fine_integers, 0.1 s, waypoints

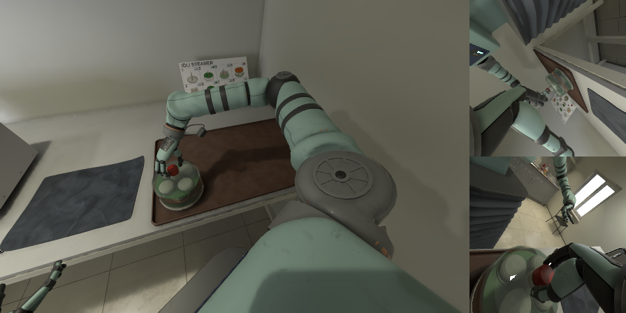R 428 -135 1139, 0 0 -100, -16 99 0, 40, tips 13 13 104, 18 66 106, 3 65 105. L 369 223 1141, 90 -38 -21, 39 92 0, 81, tips 13 10 103, 18 -89 104, 3 -90 105. Base. Head -44 47. Camera 53 -56 1551, 49 -47 -73, -69 -72 0
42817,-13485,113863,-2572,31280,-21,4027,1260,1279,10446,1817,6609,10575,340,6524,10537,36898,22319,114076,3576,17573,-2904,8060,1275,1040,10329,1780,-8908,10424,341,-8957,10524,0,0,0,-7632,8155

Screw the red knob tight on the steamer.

42901,-13350,113936,-5579,30913,-47,3079,1254,1602,10441,1816,5952,10569,341,6052,10532,36891,22369,114068,3571,17566,-2914,8060,1268,1029,10332,1784,-8901,10427,340,-8950,10525,1,1,3,-7566,8149
